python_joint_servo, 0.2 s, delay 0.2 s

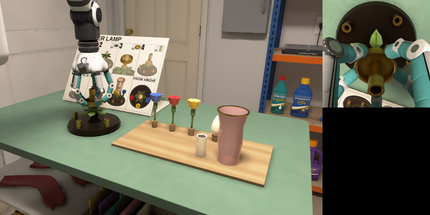R joints -16 56 87 0 37 -45, 630 160 91, 0 0 -100, 49 87 0, 52, tips 0 -33 146, 31 -10 146, 20 27 146, -20 29 147, -34 -10 146. Torso joints 830. Base. Camera -17 -339 338, 87 36 -33, 38 -92 1
arm.servo_j([-0.272, 0.975, 1.518, 0.003, 0.645, -0.794])
arm.gripper.move(0.052)
arm.move_thumb(0.000, -0.033, 0.146)
arm.move_index(0.031, -0.010, 0.146)
arm.move_middle(0.020, 0.027, 0.146)
arm.move_ring(-0.020, 0.029, 0.147)
arm.move_little(-0.034, -0.010, 0.146)
torso.move(0.830)
base.move(0.000, 0.000, 0.000)

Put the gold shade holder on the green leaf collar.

arm.servo_j([-0.273, 0.995, 1.510, 0.003, 0.631, -0.793])
arm.gripper.move(0.037)
arm.move_thumb(0.001, -0.016, 0.139)
arm.move_index(0.012, -0.002, 0.138)
arm.move_middle(0.005, 0.009, 0.136)
arm.move_ring(-0.007, 0.007, 0.135)
arm.move_little(-0.013, 0.000, 0.136)
